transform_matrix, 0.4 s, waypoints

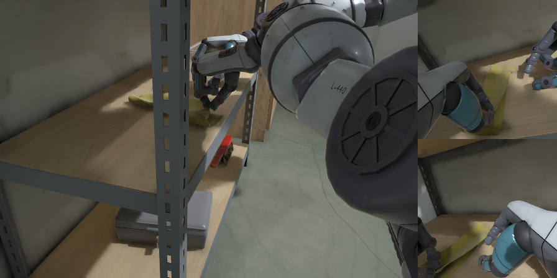R 591 -298 511, 16 69 -70, 97 1 23, 12, tips 22 35 153, 23 81 154, 8 54 93. L 542 -177 490, 21 -23 -95, -96 -22 -16, 0, tips 22 -47 152, 26 -65 154, 9 -56 78. Camera 359 517 757, 22 -86 -45, -96 -27 4
right matrix: -0.168 0.973 0.162 0.591 0.723 0.010 0.691 -0.298 0.671 0.233 -0.705 0.511; gripper: 0.012; thumb: 0.022 0.035 0.153; index: 0.023 0.081 0.154; middle: 0.008 0.054 0.093
left matrix: 0.171 -0.962 0.212 0.542 -0.949 -0.219 -0.227 -0.177 0.265 -0.162 -0.951 0.490; gripper: 0.000; thumb: 0.022 -0.047 0.152; index: 0.026 -0.065 0.154; middle: 0.009 -0.056 0.078

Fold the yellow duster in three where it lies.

right matrix: 0.003 0.987 0.160 0.641 0.778 -0.103 0.619 -0.294 0.628 0.123 -0.769 0.511; gripper: 0.014; thumb: 0.022 0.034 0.153; index: 0.023 0.082 0.154
left matrix: 0.171 -0.962 0.211 0.543 -0.949 -0.218 -0.228 -0.177 0.266 -0.161 -0.950 0.491; thumb: 0.023 -0.060 0.148; index: 0.027 -0.053 0.149; middle: 0.009 -0.056 0.079
